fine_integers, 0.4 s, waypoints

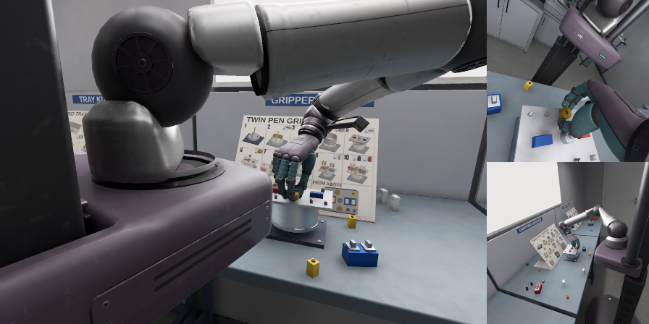R 394 -5 113, -16 2 -99, -97 16 16, 24, tips 16 26 124, 23 64 125, 6 65 125, -10 40 66, -22 39 60. Base. Camera -107 -240 311, 78 58 -23, 60 -80 1
39360,-502,11281,19570,-23161,-1829,2367,1550,2581,12449,2328,6415,12520,626,6481,12536,-961,3993,6585,-2159,3932,5966,0,0,0

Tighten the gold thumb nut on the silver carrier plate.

39373,-521,11216,14953,-26703,-2067,705,1529,3290,12346,2346,5908,12500,630,6196,12437,-971,4009,6510,-2142,3911,5912,-1,11,0
